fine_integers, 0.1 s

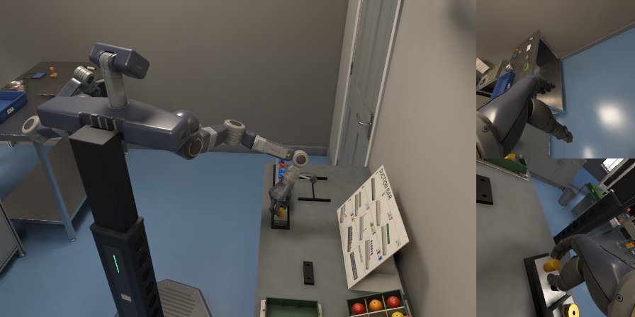R 273 -526 922, 0 0 -100, -87 50 0, 35, tips 11 22 124, 24 70 125, 7 72 125, -10 42 58, -22 41 53. L 426 450 1184, 0 0 -100, -82 -57 0, 96, tips 15 12 123, 21 -106 124, 4 -106 125, -13 -107 122, -28 -104 102. Base. Camera -926 -802 2023, 77 30 -56, 35 -94 -2
27341,-52629,92240,-15737,27186,-31,3451,1139,2185,12380,2444,7047,12469,674,7225,12506,-1041,4163,5844,-2188,4070,5311,42570,45009,118419,27797,-14545,34,9600,1510,1200,12308,2106,-10566,12423,401,-10620,12530,-1251,-10691,12154,-2811,-10438,10221,0,0,0

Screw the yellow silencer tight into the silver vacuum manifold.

27366,-52636,92218,-15739,27165,-45,3669,1371,1987,12450,2363,7229,12541,615,7228,12584,-1041,4163,6244,-2188,3970,5511,42554,45002,118433,27801,-14547,42,9600,1510,1201,12308,2106,-10566,12423,400,-10620,12530,-1251,-10691,12154,-2811,-10438,10221,-1,-3,2
